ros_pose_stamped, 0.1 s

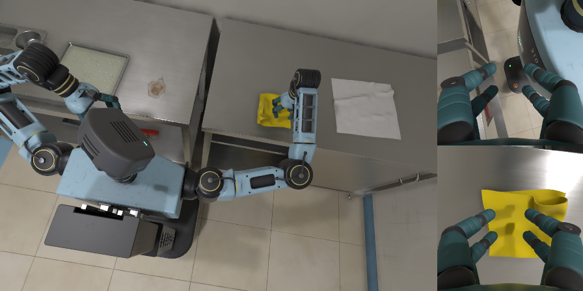R 438 -485 955, -1 0 -100, -9 100 1, 38, tips 19 -27 131, 19 27 131, -19 27 131, -19 -27 130. L 194 78 1141, -15 -56 -82, -96 26 0, 36, tips 19 26 131, 19 -26 131, -19 -26 131, -19 26 131. Camera -83 -220 1822, 36 -3 -93, 16 -98 9
right_pose: {position: {x: 0.4384, y: -0.4850, z: 0.9552}, orientation: {x: 0.046, y: -0.999, z: -0.003, w: 0.007}}
right_gripper: {position: 0.0382}
right_thumb: {thumb_x: 0.0185, thumb_y: -0.0271, thumb_z: 0.1306}
right_index: {index_x: 0.0186, index_y: 0.0273, index_z: 0.1307}
right_middle: {middle_x: -0.0186, middle_y: 0.0270, middle_z: 0.1306}
right_ring: {ring_x: -0.0186, ring_y: -0.0271, ring_z: 0.1304}
left_pose: {position: {x: 0.1937, y: 0.0781, z: 1.1415}, orientation: {x: 0.578, y: -0.758, z: 0.184, w: 0.239}}
left_gripper: {position: 0.0357}
left_thumb: {thumb_x: 0.0186, thumb_y: 0.0258, thumb_z: 0.1309}
left_index: {index_x: 0.0186, index_y: -0.0261, index_z: 0.1310}
left_middle: {middle_x: -0.0186, middle_y: -0.0259, middle_z: 0.1311}
left_ring: {ring_x: -0.0186, ring_y: 0.0261, ring_z: 0.1312}

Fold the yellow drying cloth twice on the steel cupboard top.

right_pose: {position: {x: 0.4511, y: -0.4815, z: 0.9333}, orientation: {x: 0.045, y: -0.999, z: 0.000, w: 0.004}}
right_gripper: {position: 0.0419}
right_thumb: {thumb_x: 0.0185, thumb_y: -0.0290, thumb_z: 0.1308}
right_index: {index_x: 0.0186, index_y: 0.0298, index_z: 0.1310}
right_middle: {middle_x: -0.0186, middle_y: 0.0299, middle_z: 0.1313}
right_ring: {ring_x: -0.0186, ring_y: -0.0296, ring_z: 0.1306}
left_pose: {position: {x: 0.1936, y: 0.0780, z: 1.1412}, orientation: {x: 0.578, y: -0.758, z: 0.184, w: 0.240}}
left_gripper: {position: 0.0356}
left_thumb: {thumb_x: 0.0186, thumb_y: 0.0255, thumb_z: 0.1312}
left_index: {index_x: 0.0186, index_y: -0.0265, index_z: 0.1314}
left_middle: {middle_x: -0.0186, middle_y: -0.0262, middle_z: 0.1311}
left_ring: {ring_x: -0.0186, ring_y: 0.0264, ring_z: 0.1313}
